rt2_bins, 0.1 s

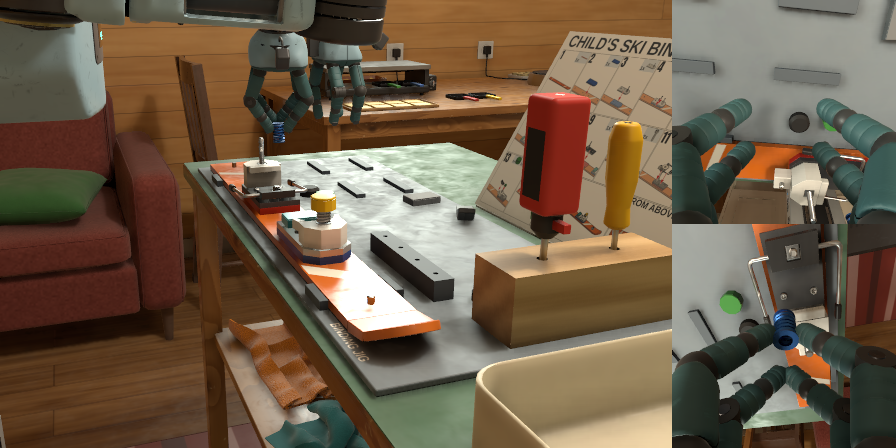R 374 87 963, 3 18 -98, -98 18 1, 11, tips 19 -12 130, 19 15 131, -19 7 130, -19 -4 131. L 494 164 955, 0 0 -100, 8 -100 0, 45, tips 19 31 131, 19 -31 131, -19 -31 131, -19 31 131. Base. Camera 89 -955 1140, 32 90 -30, 94 -34 0

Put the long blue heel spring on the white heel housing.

0 125 134 130 128 128 135 255 128 128 128 128 128 128 128 128 128 128 128 128 128 128 128 128 128 128 151 128 128 128 128 128 128 128 128 128 128 128 128 128 128 128
